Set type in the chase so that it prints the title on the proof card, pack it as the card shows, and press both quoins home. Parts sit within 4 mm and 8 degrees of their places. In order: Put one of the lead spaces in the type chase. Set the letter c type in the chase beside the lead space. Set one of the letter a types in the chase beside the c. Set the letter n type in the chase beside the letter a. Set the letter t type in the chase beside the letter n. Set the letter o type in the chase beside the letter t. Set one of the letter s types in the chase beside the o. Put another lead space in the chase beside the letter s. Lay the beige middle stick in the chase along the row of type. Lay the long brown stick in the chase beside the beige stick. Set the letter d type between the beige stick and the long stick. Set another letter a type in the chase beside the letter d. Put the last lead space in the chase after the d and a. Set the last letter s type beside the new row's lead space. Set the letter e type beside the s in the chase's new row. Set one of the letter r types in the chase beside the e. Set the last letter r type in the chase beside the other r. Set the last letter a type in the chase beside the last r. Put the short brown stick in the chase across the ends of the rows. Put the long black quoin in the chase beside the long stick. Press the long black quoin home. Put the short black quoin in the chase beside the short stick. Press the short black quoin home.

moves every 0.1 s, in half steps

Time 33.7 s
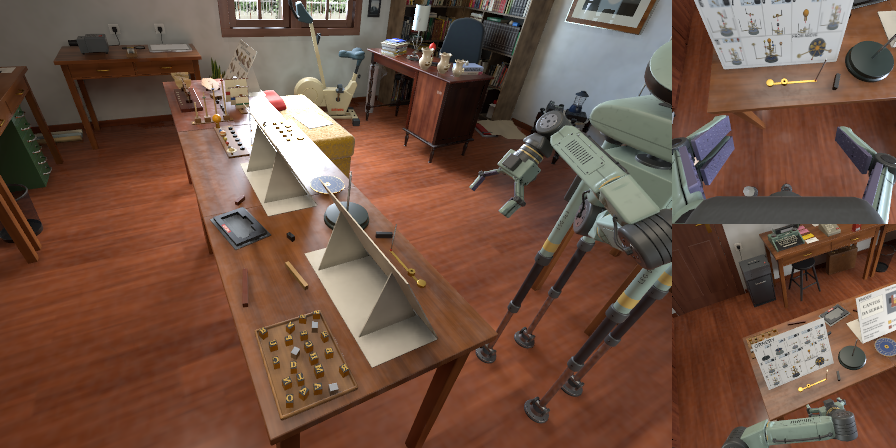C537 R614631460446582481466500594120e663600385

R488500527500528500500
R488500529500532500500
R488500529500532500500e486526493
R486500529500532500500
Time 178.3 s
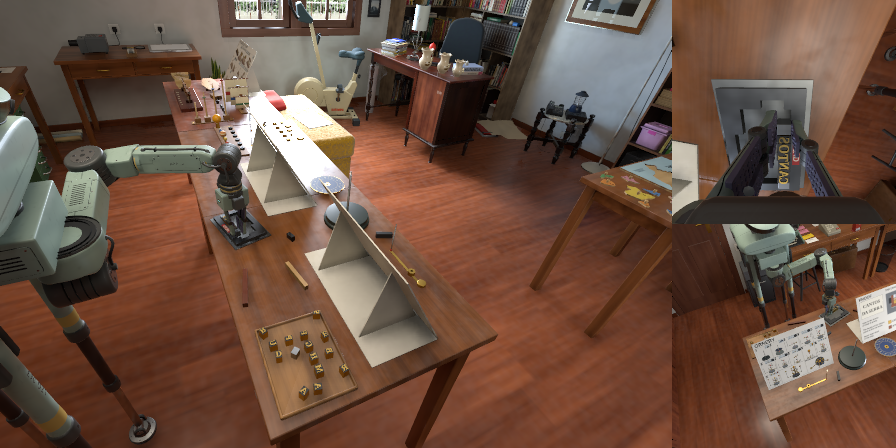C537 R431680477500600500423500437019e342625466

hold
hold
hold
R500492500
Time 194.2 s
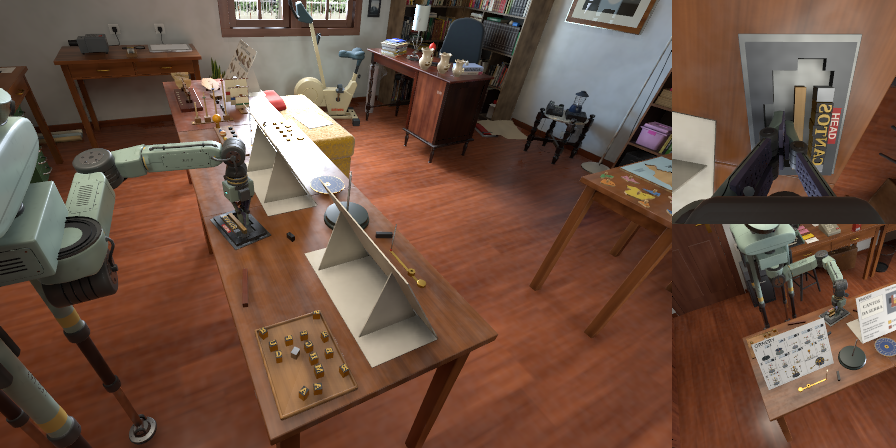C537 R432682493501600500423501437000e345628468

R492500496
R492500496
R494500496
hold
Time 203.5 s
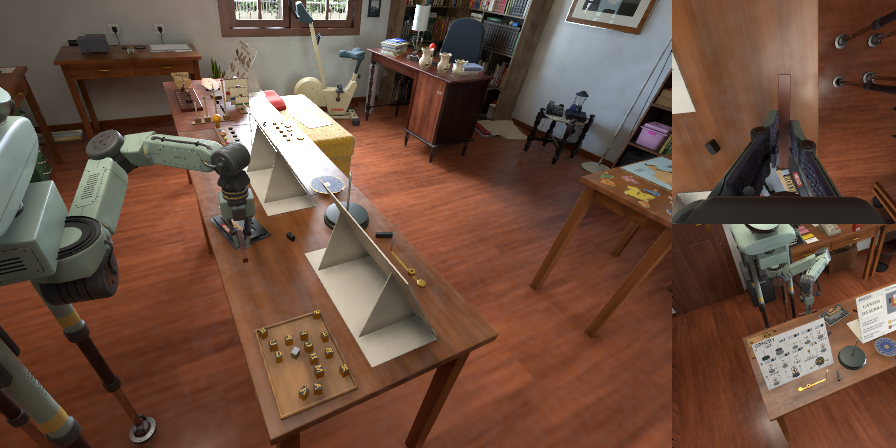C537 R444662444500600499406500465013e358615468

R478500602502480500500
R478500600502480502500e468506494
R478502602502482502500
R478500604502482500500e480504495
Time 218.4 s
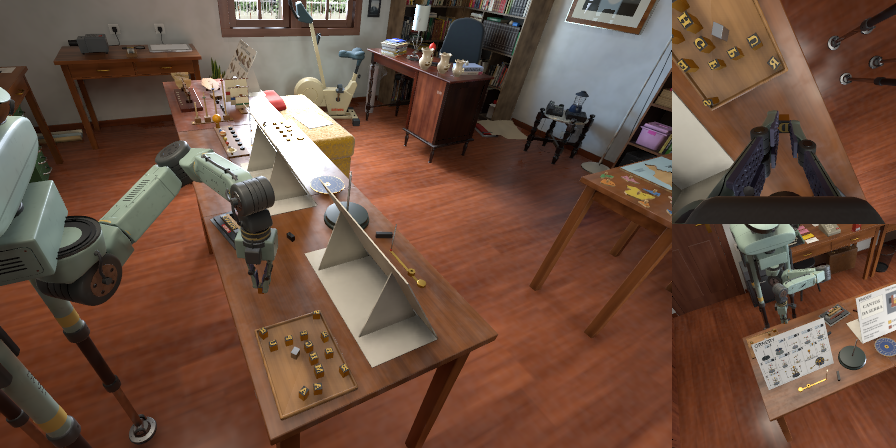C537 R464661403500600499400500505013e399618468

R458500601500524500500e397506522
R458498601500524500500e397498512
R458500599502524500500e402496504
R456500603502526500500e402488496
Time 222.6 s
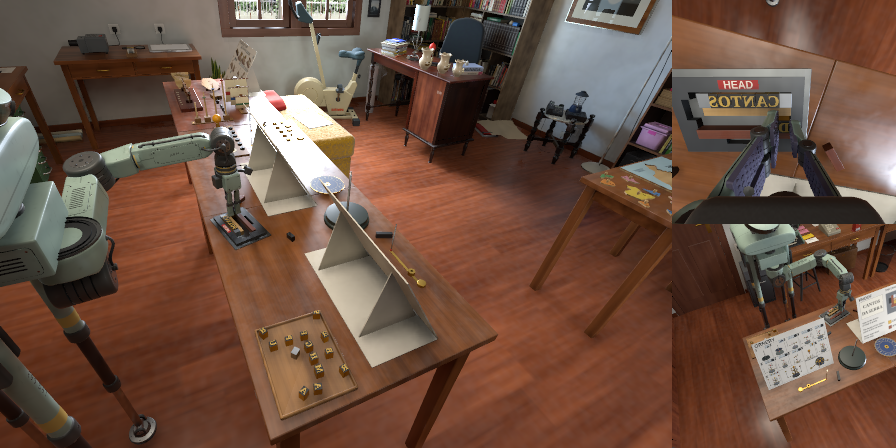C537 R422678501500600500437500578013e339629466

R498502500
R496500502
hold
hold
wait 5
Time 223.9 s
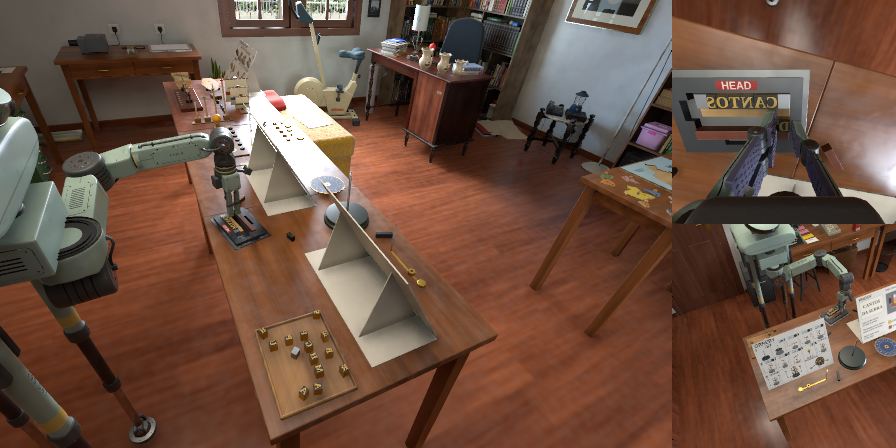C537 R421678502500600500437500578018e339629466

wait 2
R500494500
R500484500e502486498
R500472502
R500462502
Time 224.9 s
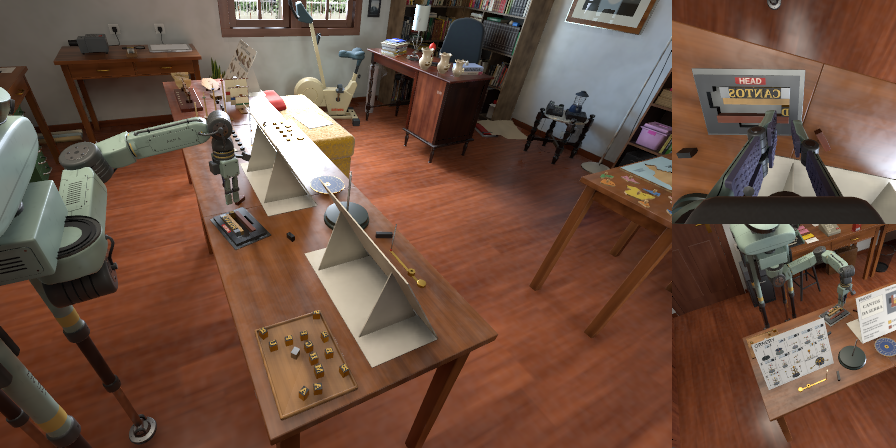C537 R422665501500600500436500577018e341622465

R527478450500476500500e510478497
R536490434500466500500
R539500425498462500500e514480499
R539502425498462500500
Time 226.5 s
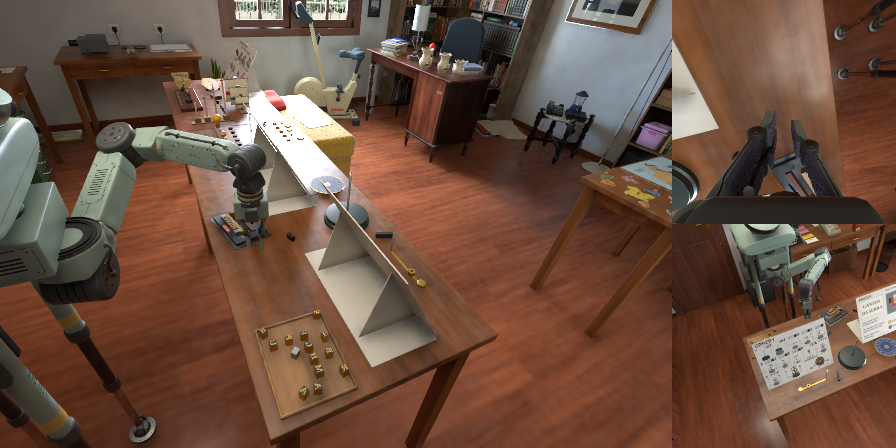C537 R455661439500600500402500478019e370608468

R539502423500460500500e575512507
R541500421500460500500
R543498421498462498500e576496491
R543498423498462498500e580504491
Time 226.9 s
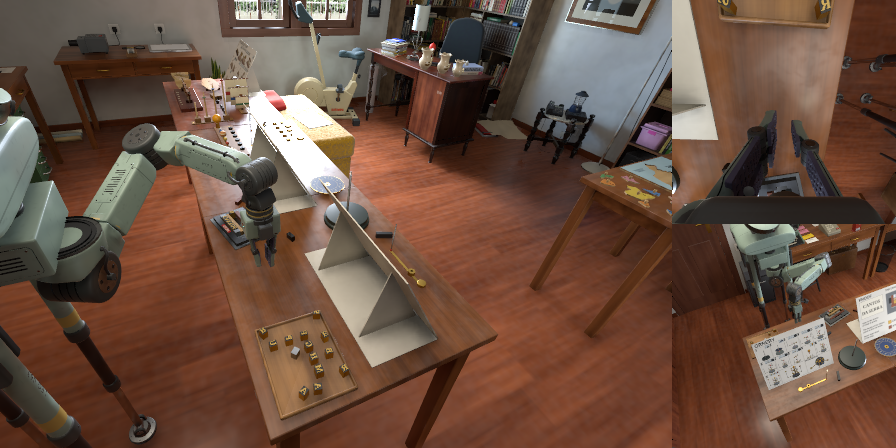C537 R463661422500600500413500451018e386608467

R541500423498462500500
R541500423500460500500e581498481
R541498423500460500500e583506477
R541500425500460498500
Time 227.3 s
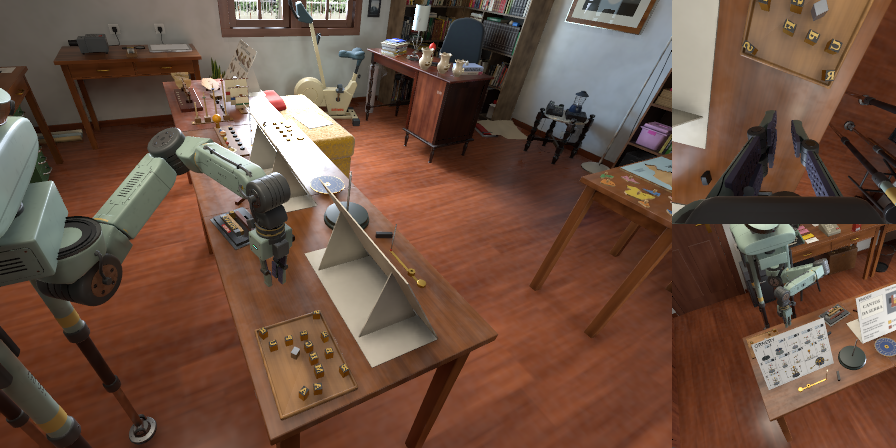C537 R471661408500600500427500431019e404609463

R541500425500460498500e578506469
R539500425500462500500
R541502421498462500500e578506461
R543500419500460498500e580512457
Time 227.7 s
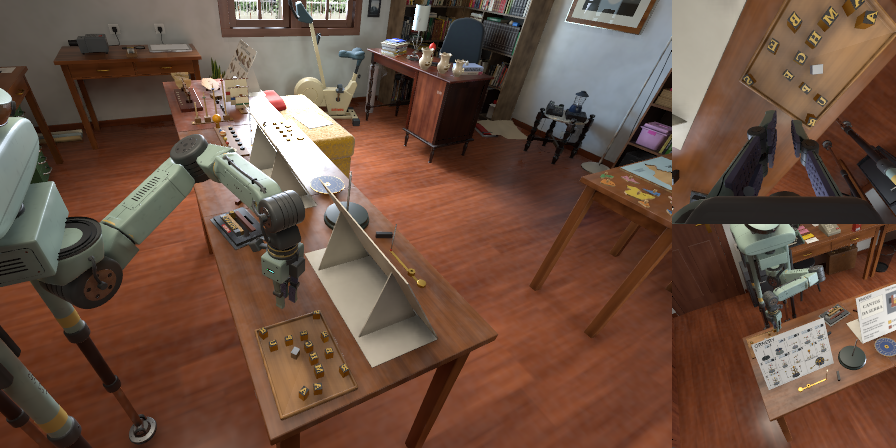C537 R481661389500600500453500412018e420609455

R541500421500460498500
R543500423500460498500
R541500423498462500500
R541500423498462498500e563514444
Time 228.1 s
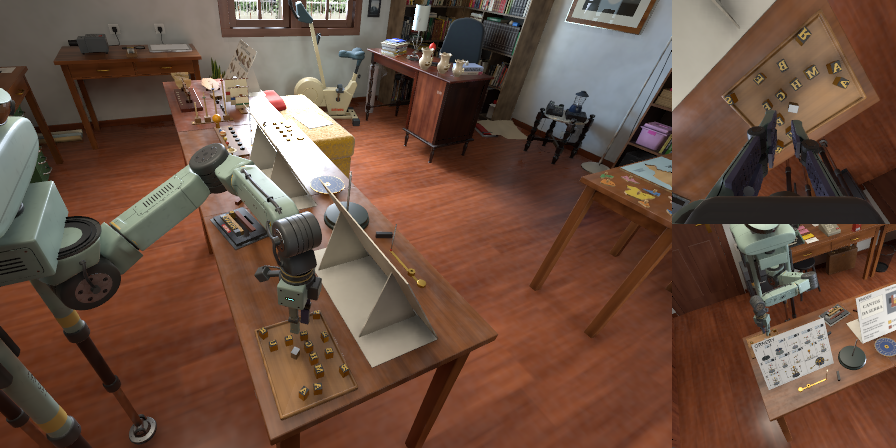C537 R490661373500600500480500402018e435608444

R541500423500462498500
R539500423500462498500
R536500432500466498500
R532502438500468500500
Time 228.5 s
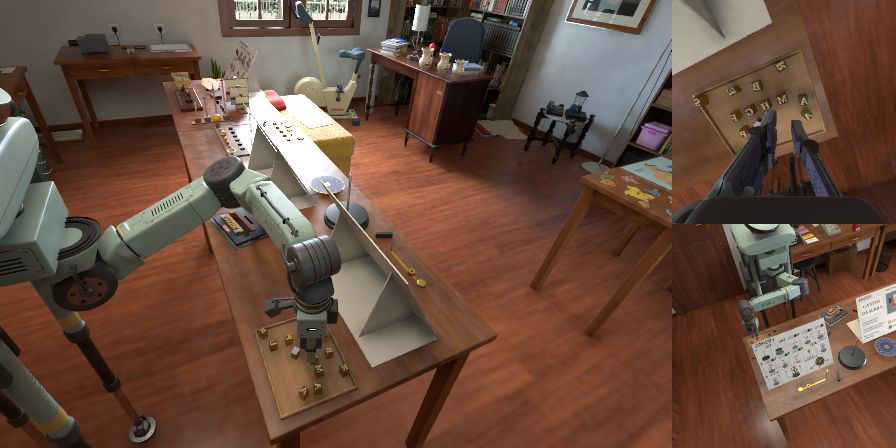C537 R498661357500600500507500400018e446610430

R525514454500476500500
R516528471500484498500
R509540485e508512494
R504546494498498498500
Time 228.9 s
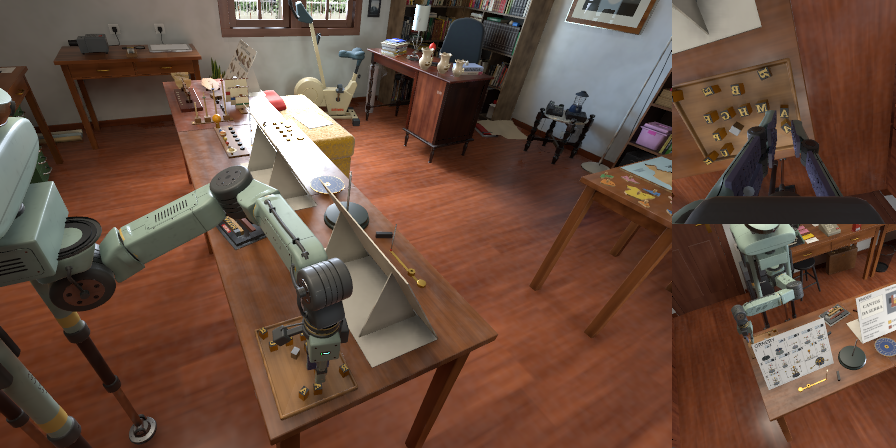C537 R502667350500600501520501402018e451611424

R500540500
R500536500
R500524500
R500518500
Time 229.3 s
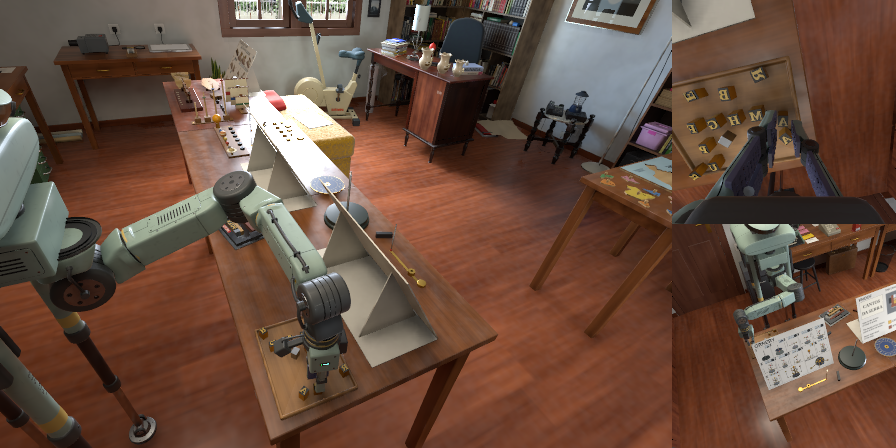C537 R502674349500600500520500402018e452615425

hold
hold
hold
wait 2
R500502500
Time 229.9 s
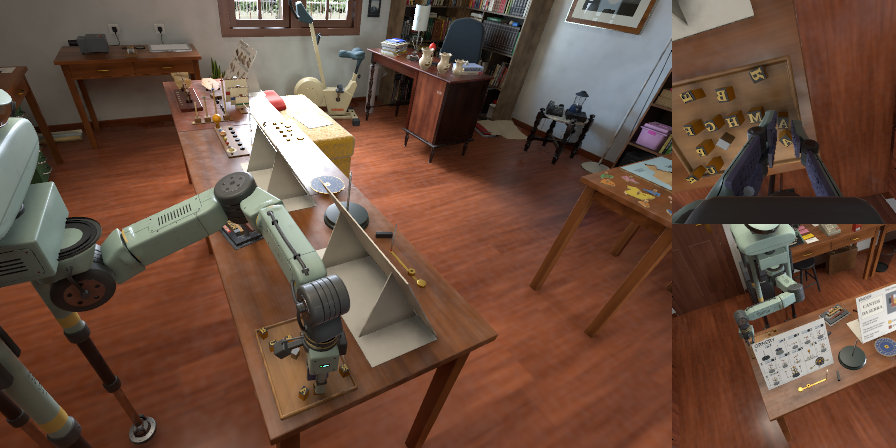C537 R502675350501600500520500402018e452616425

R500504500500500502500
R500508502
R500512502
R500512502
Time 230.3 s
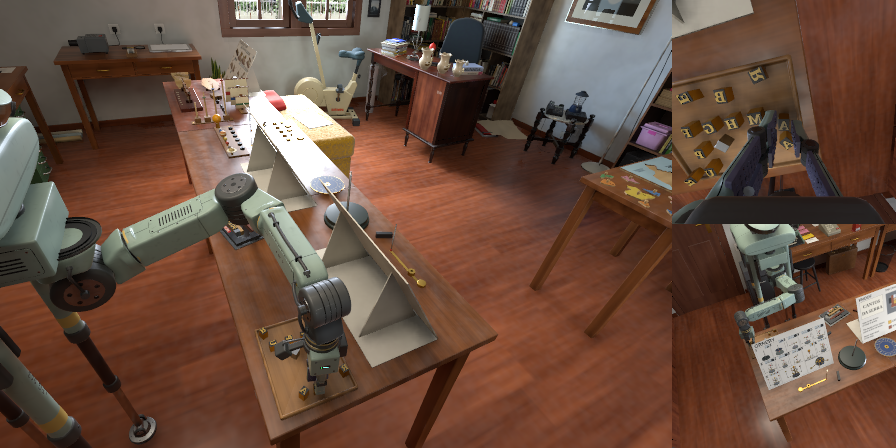C537 R502677350500600500520500402019e452616425

R500512500e500498500
R500510500
R500508500
R500506500
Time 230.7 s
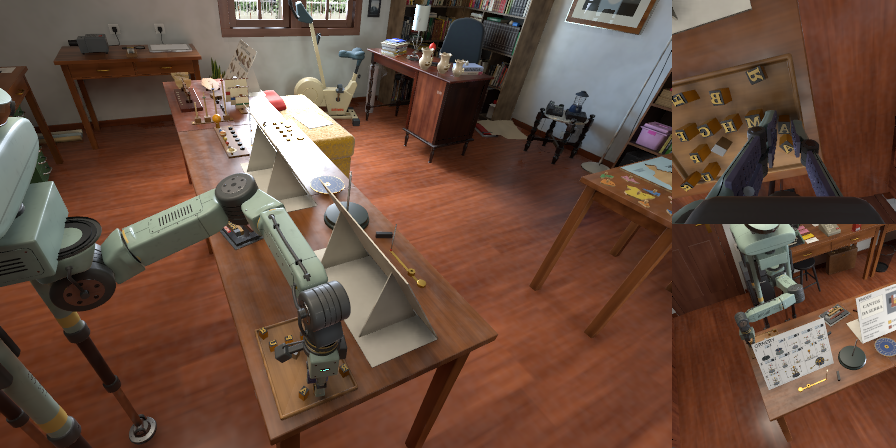C537 R502679350500600500520500402019e452617425

R502506500
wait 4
R500500500500500500492
hold
hold
hold
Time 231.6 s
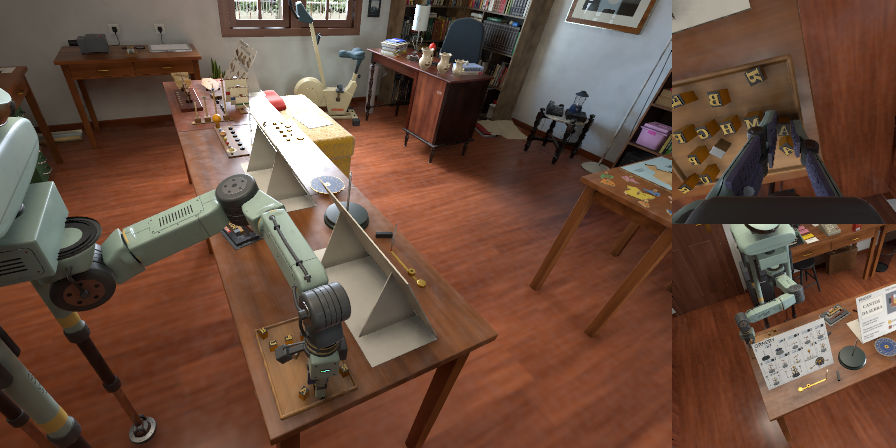C537 R502679350500600500520500402018e452617425

hold
hold
hold
hold
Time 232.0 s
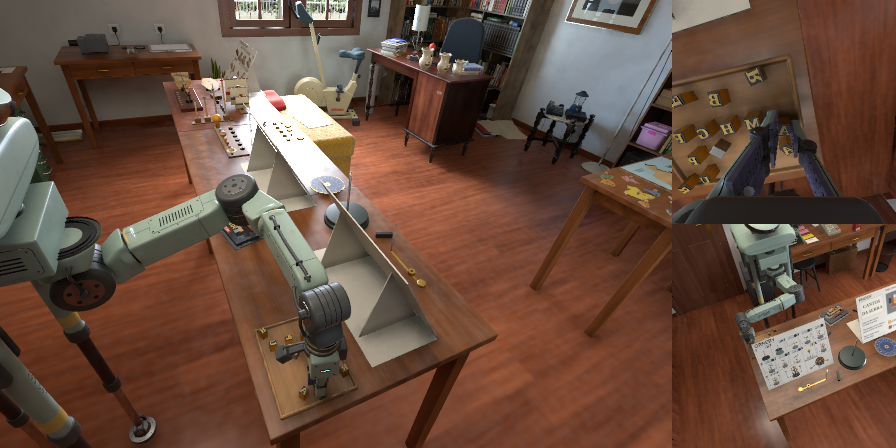C537 R502679350500600500520500402014e452617425

R500500500500500500495
hold
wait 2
R500492500
R500484500
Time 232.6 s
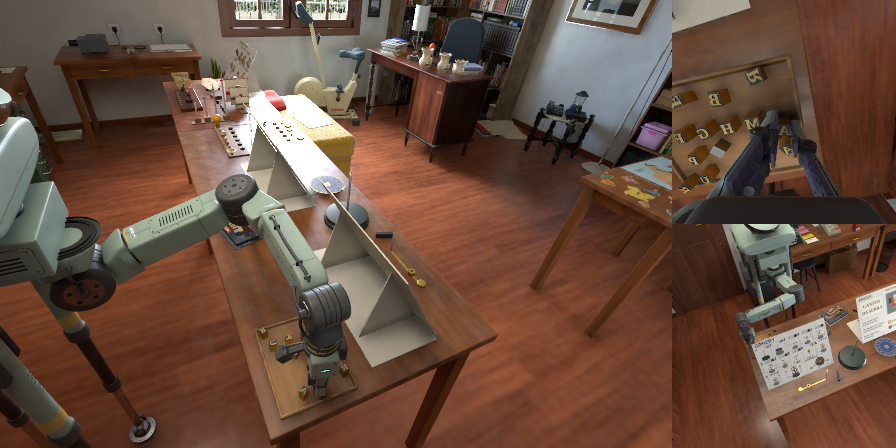C537 R502679350500600500520500402014e452617425

R500472500
R500462500
R500450500
R500444500502502500500e494470492
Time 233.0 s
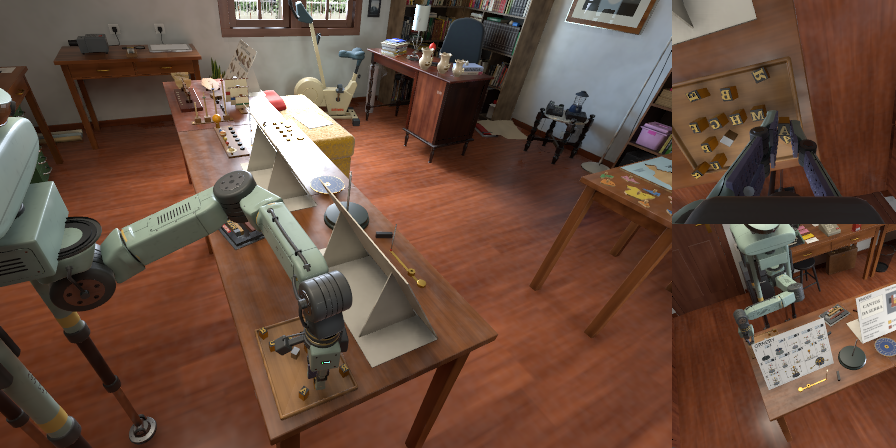C537 R502671350500600500520500402014e451614425

R496444508502506500500
R487450521500512500500
R477468544500522500500
R466488562500532500500e461500556
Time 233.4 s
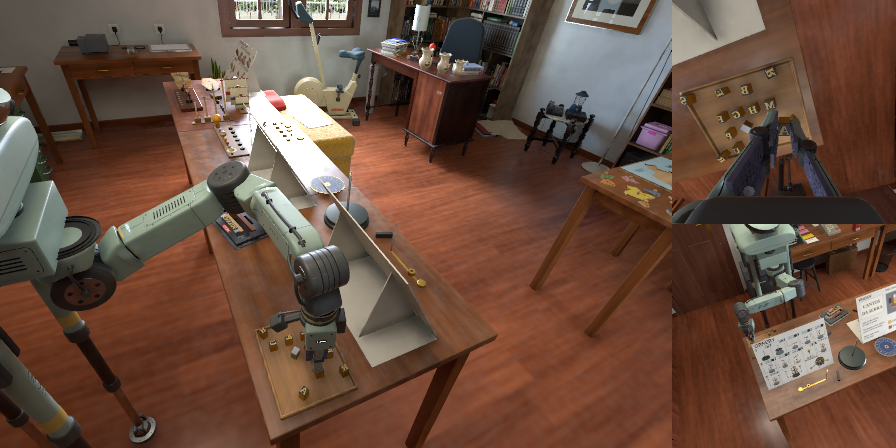C537 R500661355500600500511500401014e448610428

R462500572500536502500
R461500577500538502500
R461500575500538502500e452512565
R459500575500538502500
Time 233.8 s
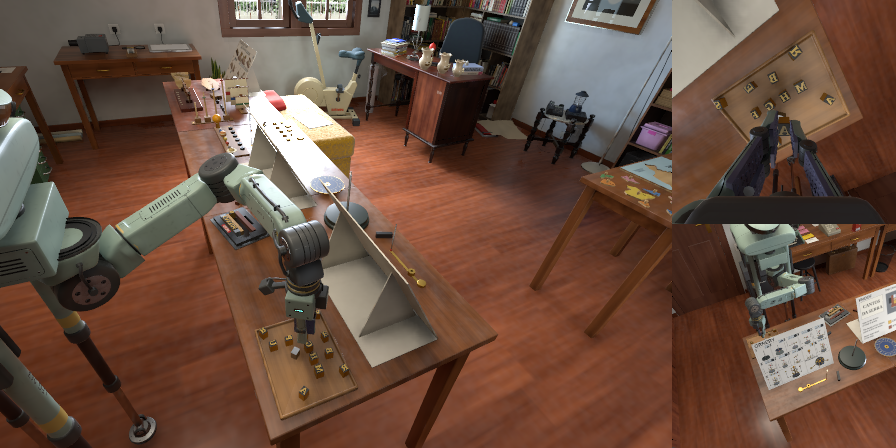C537 R491661370500600500483500401014e438612442

R459498575500538500500
R459500577500540500500e443520556
R461500577502540502500
R459502575502540502500
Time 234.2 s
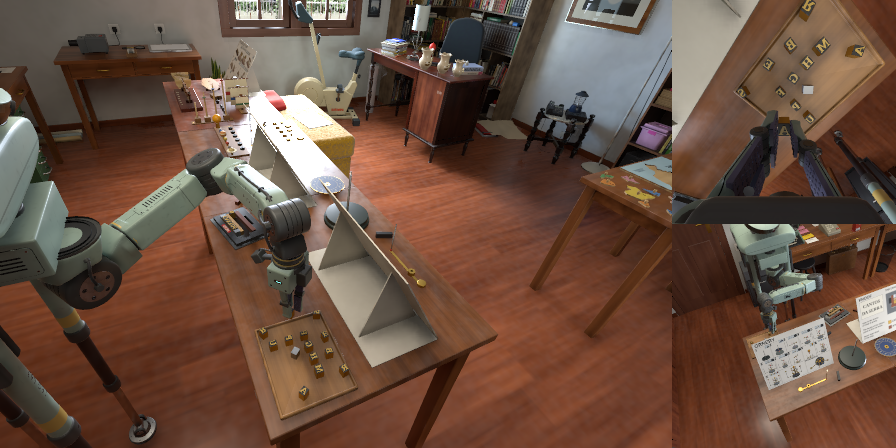C537 R483661386501600500456500410014e426616455

R460502573500538502500e435514544
R460502573500538502500e424492539
R461500577502538500500e422496537
R460498573500538500500e430510534
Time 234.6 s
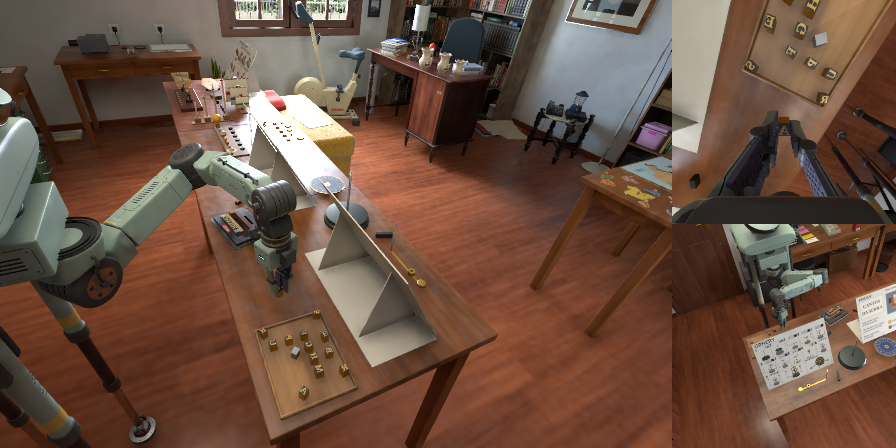C537 R474661402501600500433500426014e410618464

R461500575500538502500e424502529
R461502577500538502500e419498523
R459502575502540500500e419502521
R460498573502540500500e421494515
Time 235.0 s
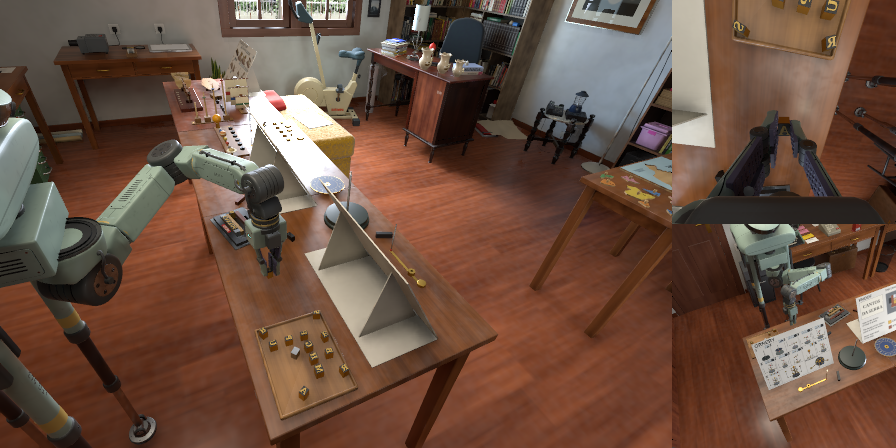C537 R466662418500600500415500448014e394619469

R459498575502540500500e421500513
R459500575500538502500e422500507
R459500577500538502500e422498503
R459498577500538500500e428502502
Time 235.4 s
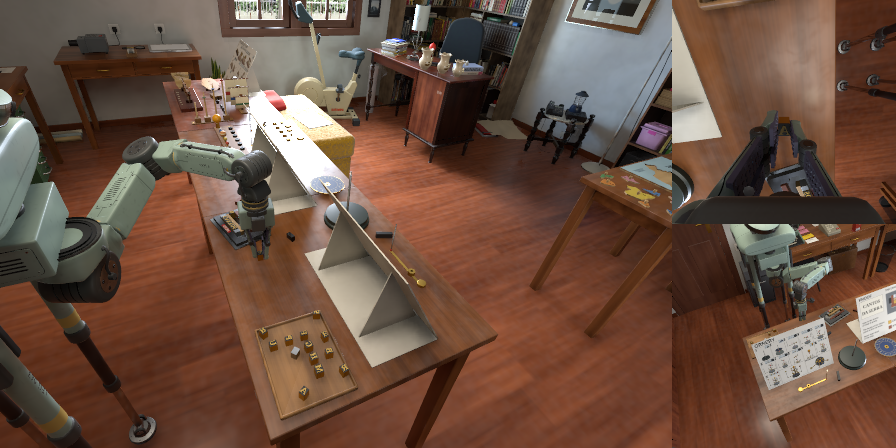C537 R457662434500600500404500474014e377619471

R461498577502540500500e430496496
R461500575502540500500e436498494
R461502575500538500500e439502492
R460500573500538500500e441492490
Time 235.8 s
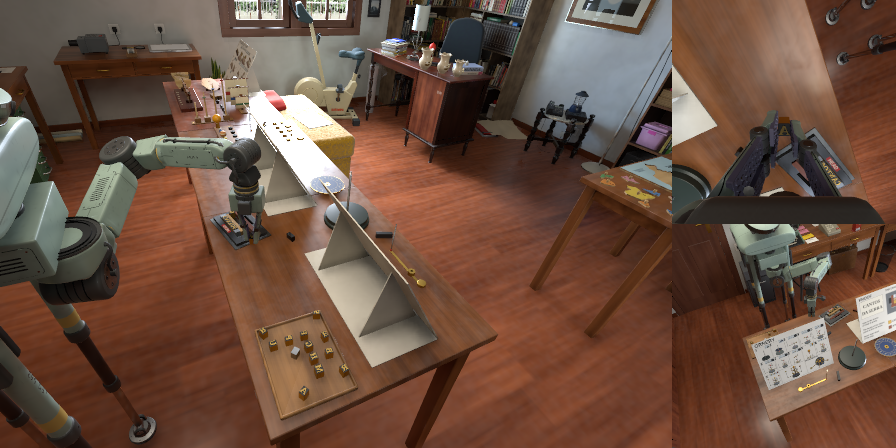C537 R449661450501600500400501502014e363619470

R458500573502538502500e447500489
R461498575502540500500e451496487
R461500577500540500500e453492485
R461500577500540500500
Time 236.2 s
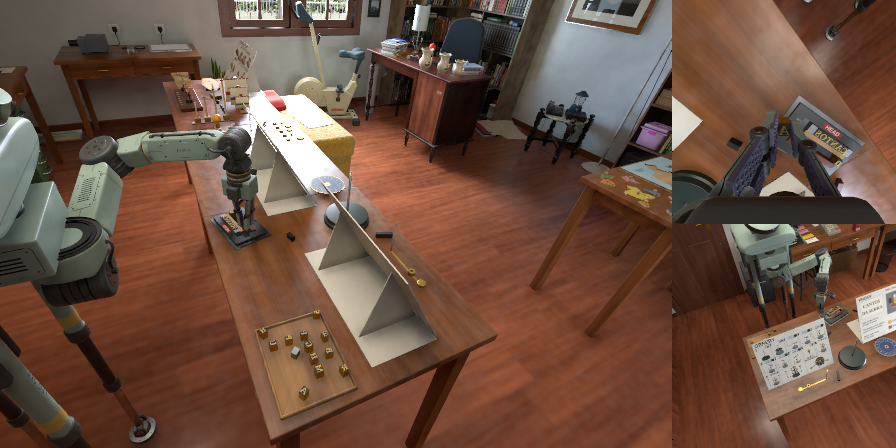C537 R441661466500600499405501530014e352618468

R459500577502540500500e465506490
R459500575502538500500e465488486
R460498573502538500500e471488488
R462498570502538500500
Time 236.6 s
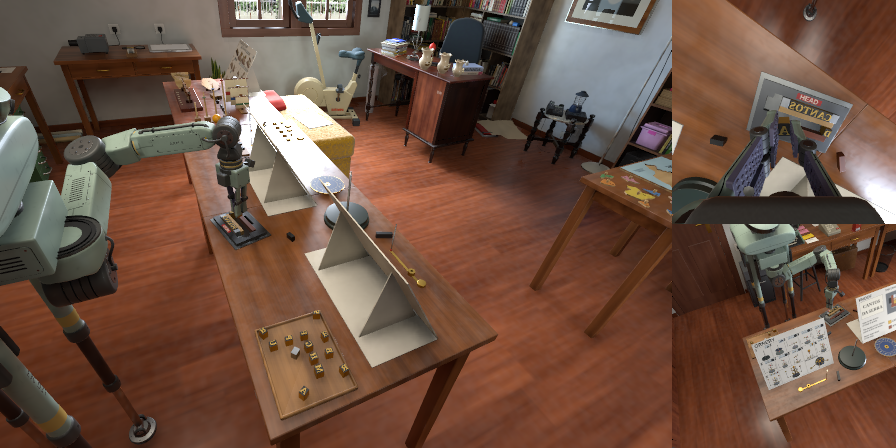C537 R432661482501600500417501556014e345618466

R464502566500534502500
R468500560500532502500e490514499
R475504550502526500500
R480512537502520500500
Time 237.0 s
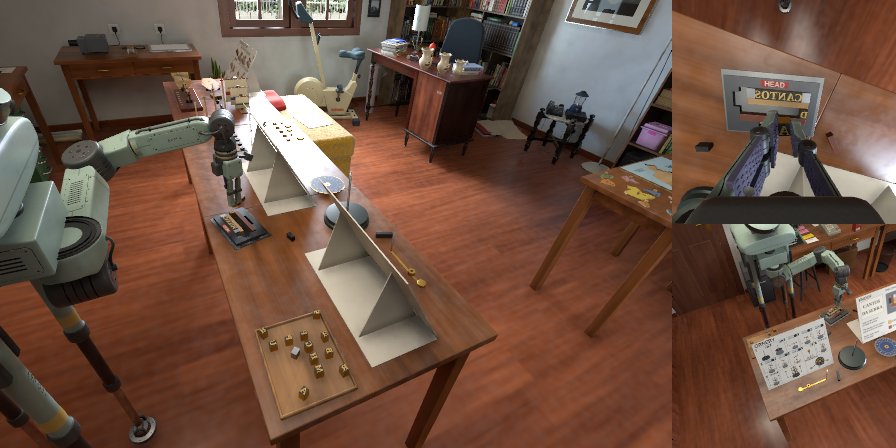C537 R426662493500600499431500572014e342622465

R487526523502512500500
R493538512500506500500e492516500
R498538504
R500532502
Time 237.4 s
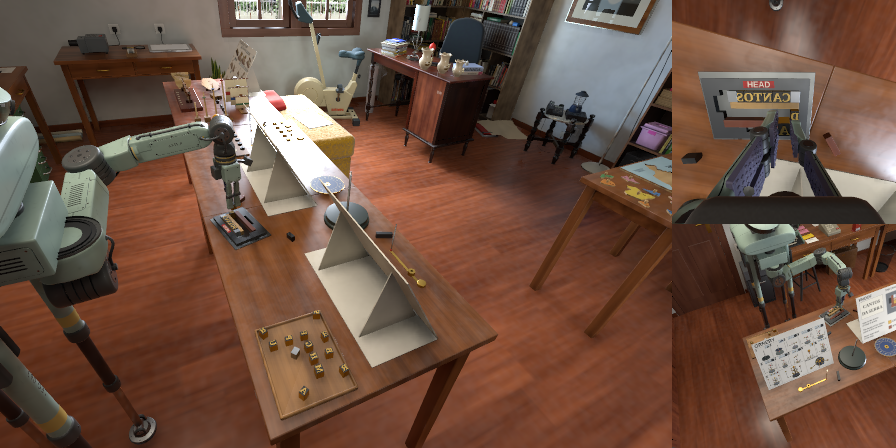C537 R423668498500600500437500577014e341625466

R502524500
R500516500
R500508500
hold
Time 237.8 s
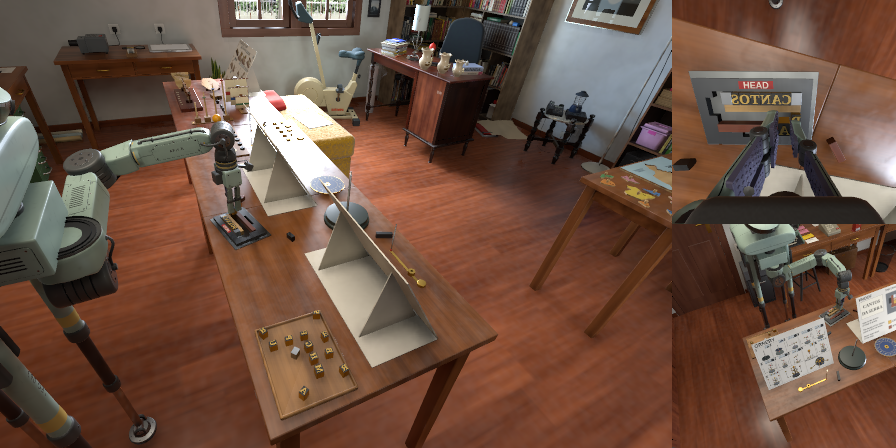C537 R424672498500600500436500577014e341628466

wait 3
R498500498
R498502498502502500500
R498506498
R500508498
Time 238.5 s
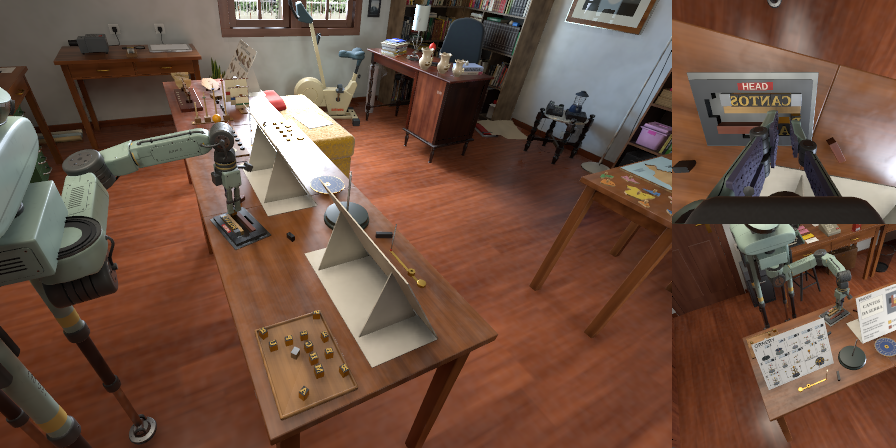C537 R423673498500600501437500578014e340628466

R500510500
R500510500
R500510500
R500510500
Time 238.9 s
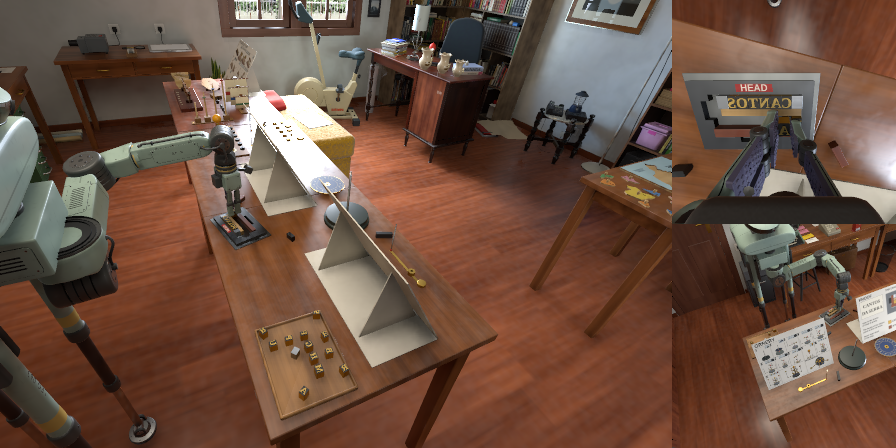C537 R423675498500600501437500578014e340629466

R500510500
R500508500
hold
R498502502
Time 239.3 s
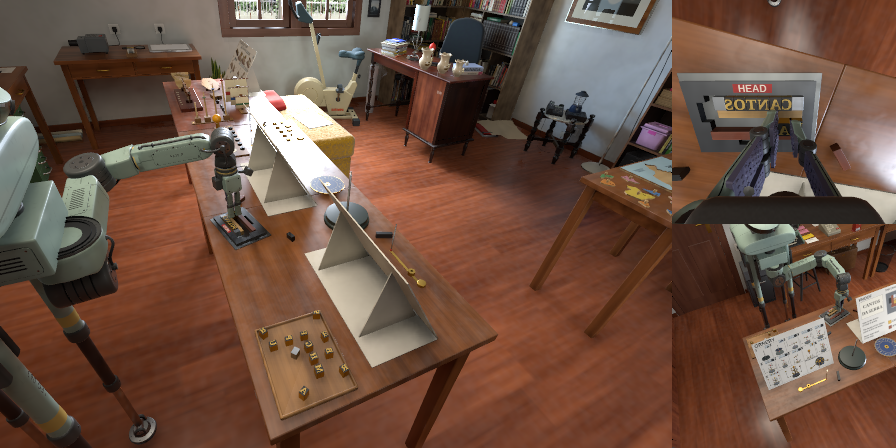C537 R423677498500600501437500578014e339630466

hold
R496500502
hold
hold
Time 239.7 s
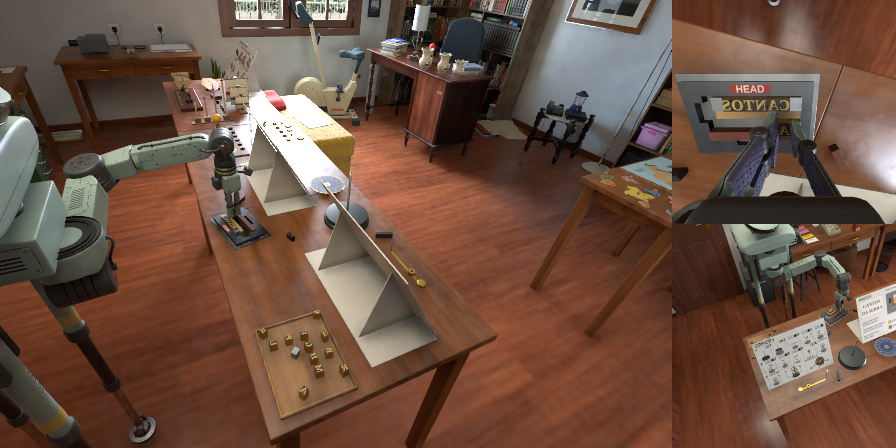C537 R423677498500600501437500578014e339630466

R500500500
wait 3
R500500500500500502514
R500500500500500502506
R500500500500500500500
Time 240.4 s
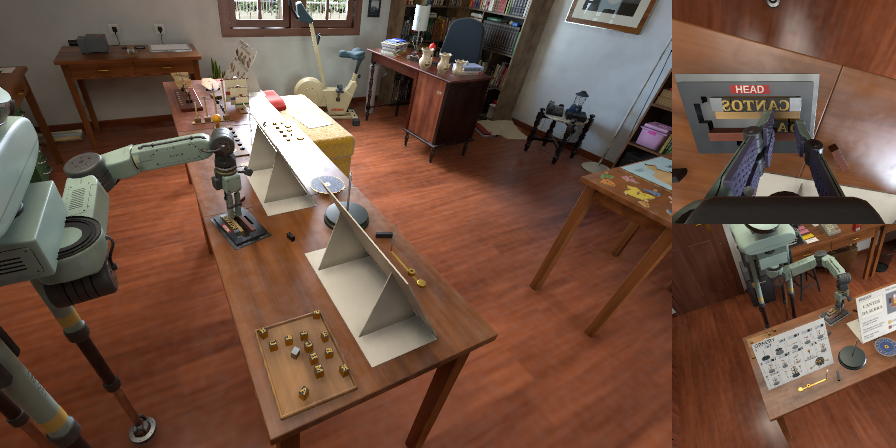C537 R423677498499600501437499578026e340630466

hold
hold
hold
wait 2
R500492500e500488498
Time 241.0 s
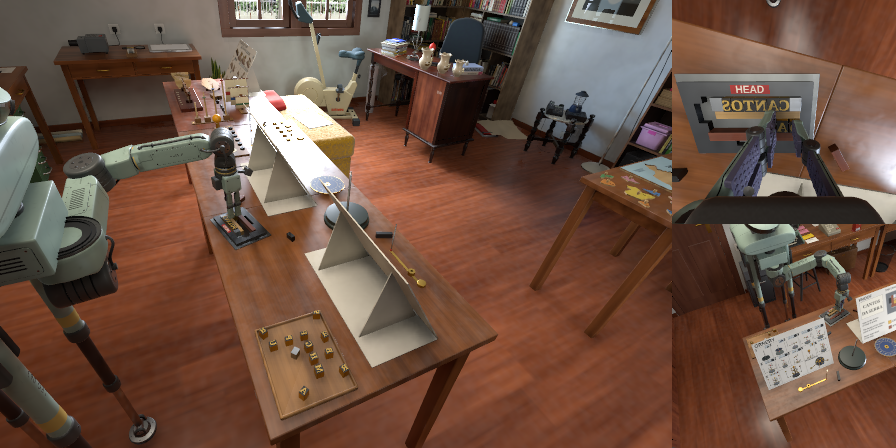C537 R423677498500600501437500578020e339630466

R500484500
R500472500
R500464500
R502452500
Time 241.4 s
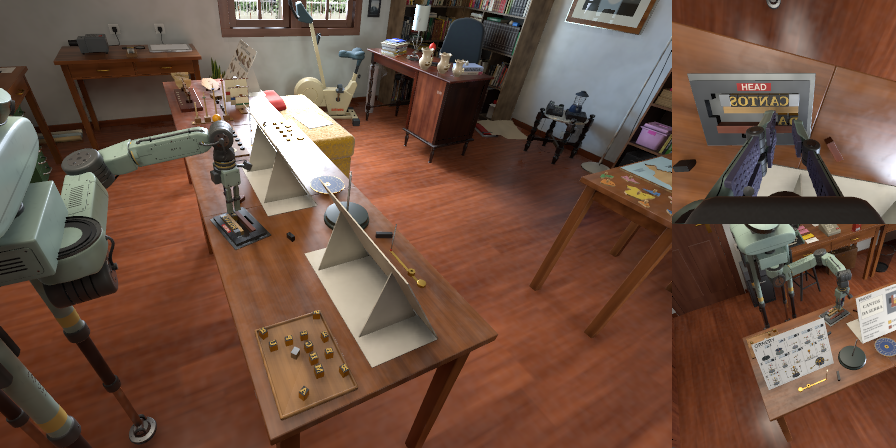C537 R423670498500600501437500578020e340627466

R502448496500500500505e508470498
R511454481500502500500
R520466461500508500500
R532484436500514500496e514488503
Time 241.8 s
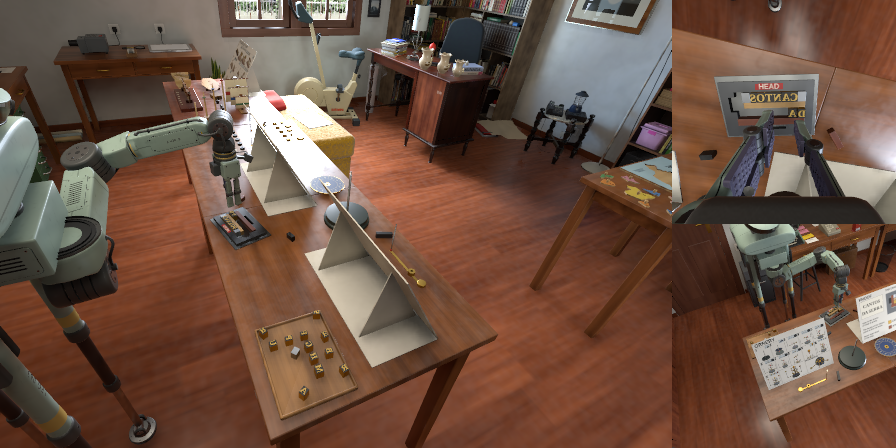C537 R426662492500600501440499580025e342622465

R543494417498518500500
R548500407498520500500e527492508
R550500405500522500500
R550500403500522500500e541490510
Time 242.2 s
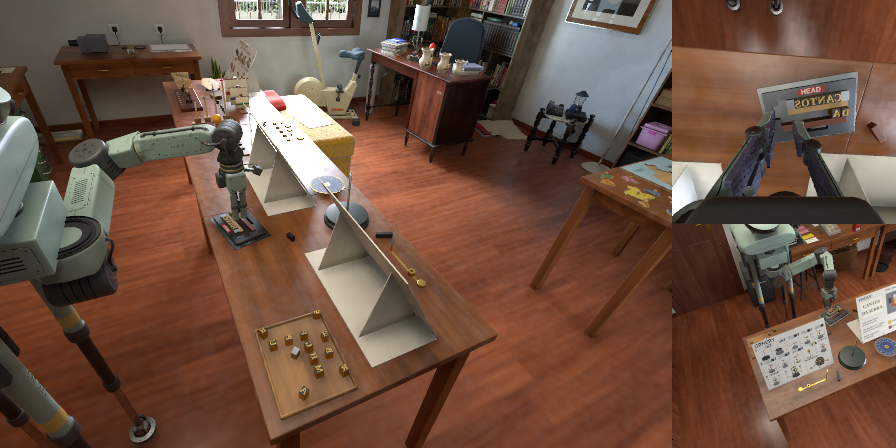C537 R436661473500600501453499588022e347620467

R554500400498522500500
R552500403498522500500e555488513
R550500407498522500500
R550500403498522500500e565484508
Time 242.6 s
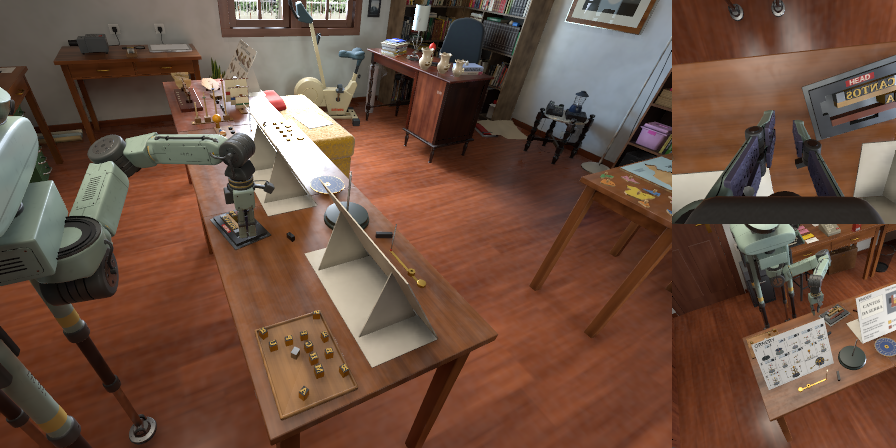C537 R446661452499600501468499595022e358618469

R550500405498522500500
R550500403498522500500e574482503
R548500405498520498500
R550500403500520498500e586482497
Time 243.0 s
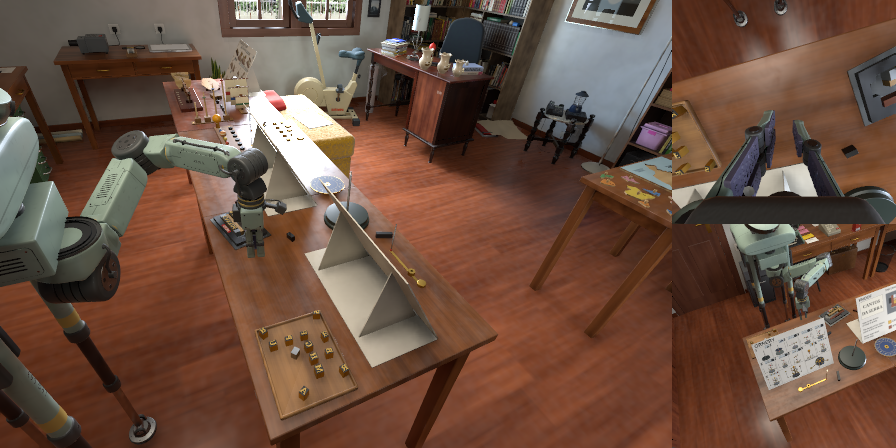C537 R457661432500600501482499598022e374614470

R550500405500522500500
R552500403498522500500e595484484
R552500405498522500500
R550500405498520498500e592486472
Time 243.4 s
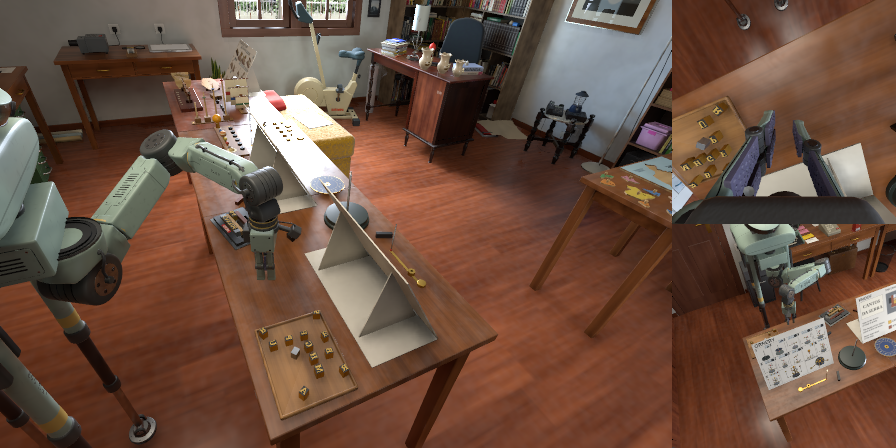C537 R467661411499600501499499600022e394611467

R550500405498522498500
R550500403500522498500e594488460
R548500405500522498500
R548498407498520498500e587490451
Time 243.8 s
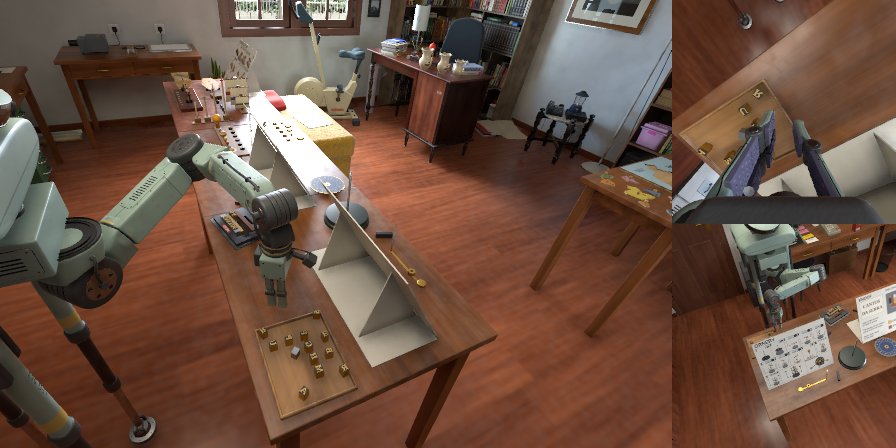C537 R478661391499600501515499599022e415609458

R549498411498520500500
R543500415500518500500
R537506424500516498500e575530453
R528516442498514498500
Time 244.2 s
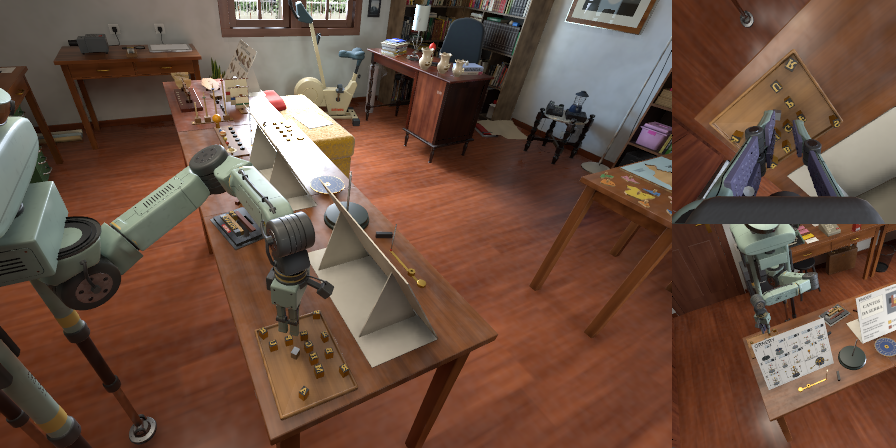C537 R487662374499600500527500596022e432610447

R520530467
R511540485500504498500
R504544496
R500540500
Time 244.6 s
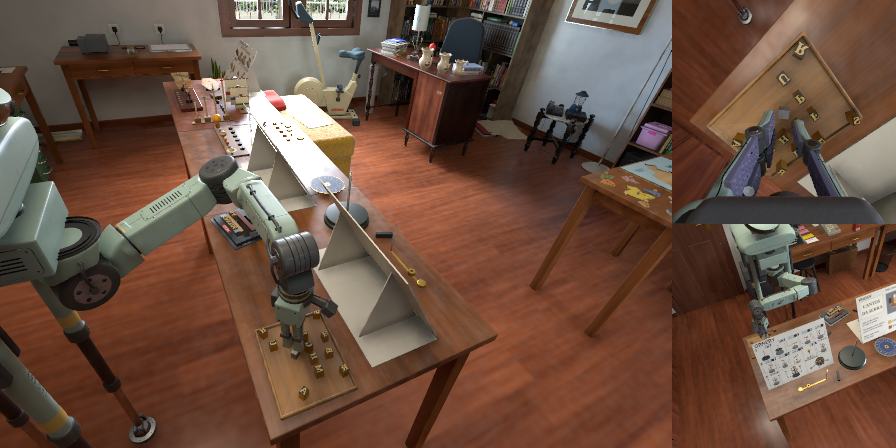C537 R488670371500600500530500595022e437616445

R500534500
R500524500
R500516500
R500508500
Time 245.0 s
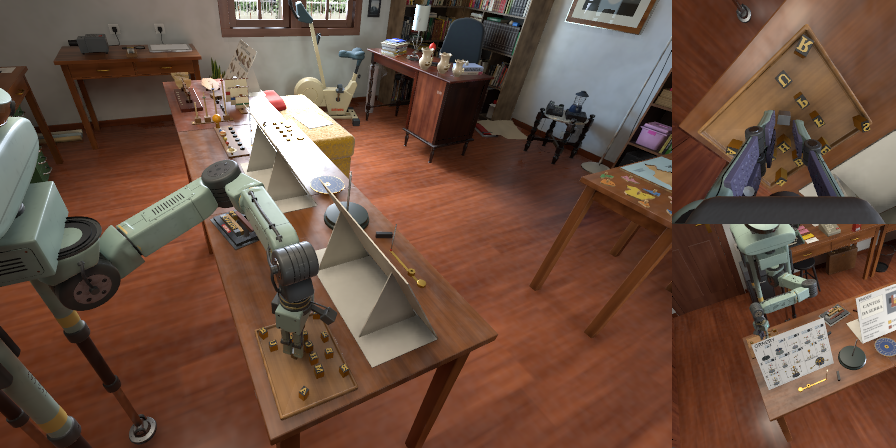C537 R489675371500600500530500596022e438619445

hold
R500500500
Re498494500
hold
hold
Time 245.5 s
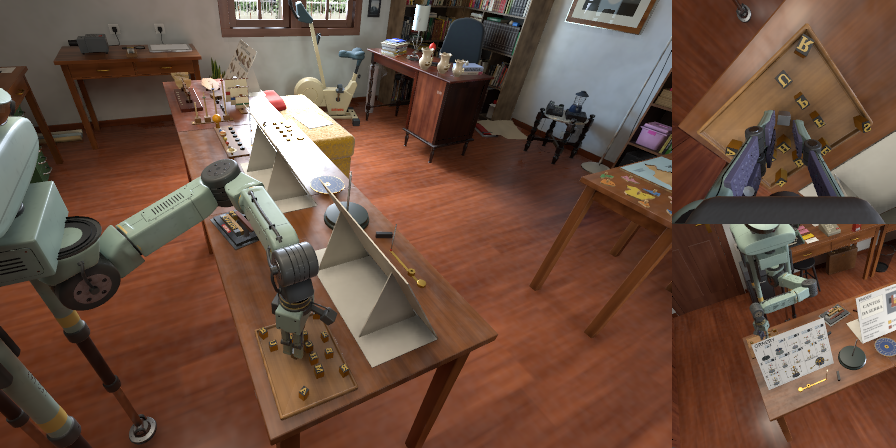C537 R489675371500600500530500596022e438618445

hold
R500502500500502500500
R496506502500504500500
R494508502
R496510502500502500500
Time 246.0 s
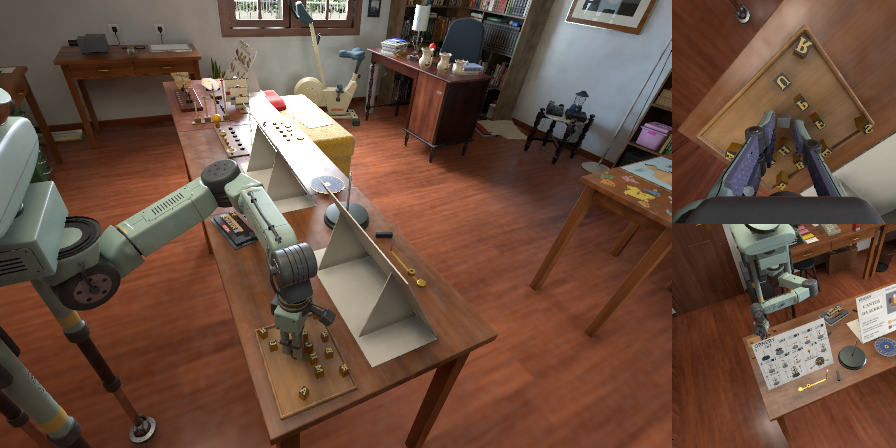C537 R488676371500600500531500595022e438619446

R498510500
R498510500
R500506500
R500504500
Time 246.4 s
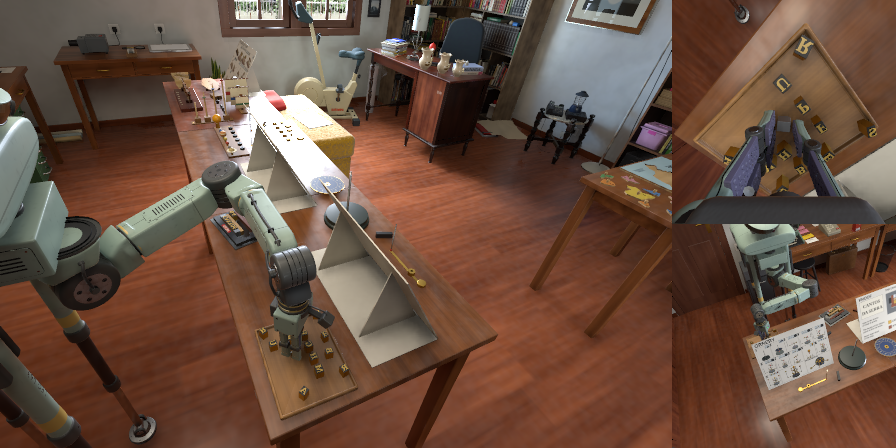C537 R488678371500600500532500595022e438620446

hold
hold
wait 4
R500502498498500500500
R500504498
